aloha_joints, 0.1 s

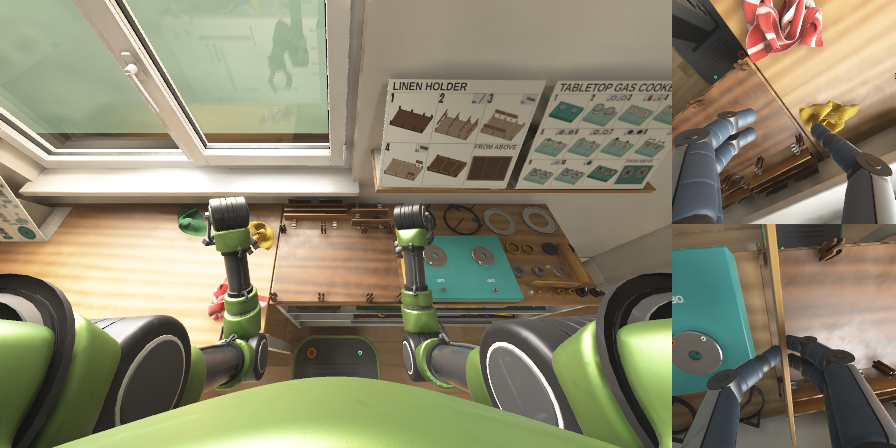R joints -3 -1 117 -36 -114 -103, 439 -244 950, 0 13 -99, 0 99 13, 0, tips 0 -9 144, 12 7 146, -12 7 146. L joints 4 -1 134 -28 -101 -148, 435 296 1047, 0 1 -100, 65 76 0, 60, tips 0 39 145, 12 -38 146, -12 -38 146. Torso joints 697. Base. Head 0 58. Camera 102 0 1689, 53 0 -85, 0 -100 0
[0.063, -0.014, 2.341, -0.497, -1.769, -2.578, 0.47, 0.000, 0.039, 0.145, 0.012, -0.038, 0.146, -0.012, -0.038, 0.146, -0.049, -0.009, 2.038, -0.625, -1.982, -1.791, 0.00, 0.000, -0.009, 0.144, 0.012, 0.007, 0.146, -0.012, 0.007, 0.146, 0.697, 0.000, 0.000, 0.000, -0.001, 1.013]

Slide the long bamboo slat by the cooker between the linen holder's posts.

[0.063, -0.014, 2.341, -0.498, -1.770, -2.578, 0.48, 0.000, 0.039, 0.145, 0.012, -0.038, 0.146, -0.012, -0.038, 0.146, -0.046, -0.008, 2.005, -0.617, -1.954, -1.772, 0.00, 0.000, 0.015, 0.131, 0.012, -0.018, 0.131, -0.012, -0.018, 0.131, 0.697, 0.000, 0.000, 0.000, -0.001, 1.013]
